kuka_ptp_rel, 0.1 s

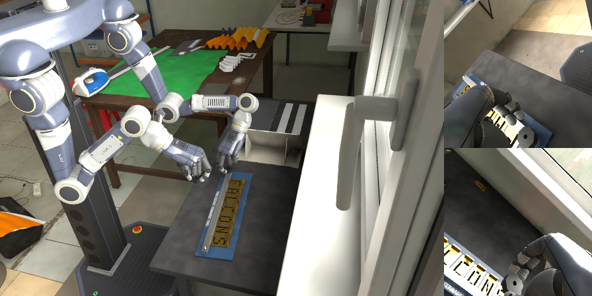R joints -5 5 -12 123 -4 -85 6, 434 -106 924, 11 2 -99, 98 17 11, 21, tips 15 27 124, 23 63 125, 6 62 125, -10 43 56, -22 42 51. L joints 9 28 -6 66 38 -108 -108, 443 145 774, 0 0 -100, 37 93 0, 43, tips 16 -17 125, 23 -76 125, 6 -76 126, -10 -41 65, -21 -40 59. Torso joints 598. Base. Camera 794 -833 1579, -29 77 -57, 95 30 -7

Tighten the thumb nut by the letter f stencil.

R: PTP_REL {A1 3.17, A2 -0.95, A3 3.04, A4 -3.93, A5 7.27, A6 3.49, A7 -9.93}
R: GRIP(6.0)
L: PTP_REL {A1 0.26, A2 -2.11, A3 1.44, A4 4.73, A5 0.29, A6 0.25, A7 5.02}
